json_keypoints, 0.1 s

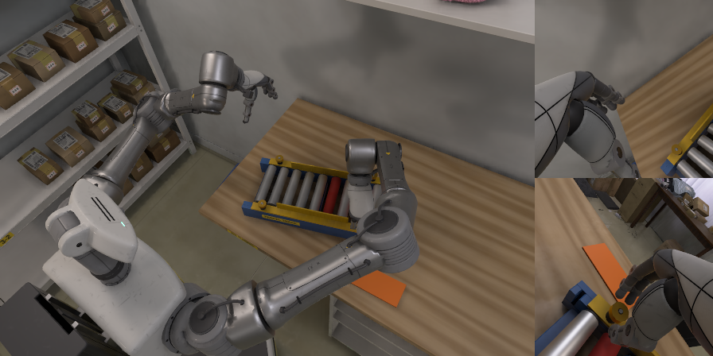R 586 -317 97, 0 0 -100, -84 -54 0, 37, tips 14 24 134, 26 76 135, 7 77 135, -11 43 71. L 641 68 348, 0 0 -100, -100 0 0, 104, tips 9 10 133, 25 -112 135, 7 -113 135, -11 -113 131. Base. Camera 59 -505 1103, 41 43 -80, 59 -80 -12
{"right": {"points": [586.4, -317.0, 217.1, 610.0, -302.3, 97.0, 562.2, -332.7, 97.2], "thumb": [14.2, 23.8, 133.6], "index": [25.8, 76.5, 135.1], "middle": [7.3, 76.9, 134.8], "ring": [-10.6, 43.1, 71.0]}, "left": {"points": [640.7, 67.7, 468.1, 578.8, 67.9, 348.1, 702.5, 67.9, 348.0], "thumb": [8.8, 9.9, 133.1], "index": [24.9, -112.5, 134.8], "middle": [6.5, -112.6, 135.3], "ring": [-11.4, -113.2, 131.3]}, "base": [0.0, 0.0, 0.000]}

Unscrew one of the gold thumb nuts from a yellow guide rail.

{"right": {"points": [586.9, -317.9, 215.9, 614.5, -315.0, 95.8, 558.3, -321.5, 96.0], "thumb": [14.2, 23.4, 133.8], "index": [26.6, 76.5, 135.3], "ring": [-10.6, 43.2, 70.6]}, "left": {"points": [641.0, 67.5, 467.9, 579.0, 67.7, 348.0, 702.7, 67.7, 347.8]}}
